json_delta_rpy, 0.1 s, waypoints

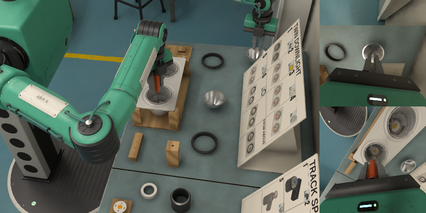R 490 -58 947, -1 1 -100, 66 75 1, 25. L 806 251 881, 0 0 -100, 98 -17 0, 9. Base. Camera 738 -957 1868, -18 65 -74, 98 19 -6

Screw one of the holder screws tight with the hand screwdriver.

{"right": {"position": {"x": -0.4, "y": -0.7, "z": 1.1}, "rotation": {"roll": -0.2, "pitch": 0.2, "yaw": -6.5}, "grip": 0.00}, "left": {"position": {"x": 0.7, "y": 1.0, "z": -0.3}}, "base": {"forward": 0.0, "left": 0.3, "turn_left": 0.0}}
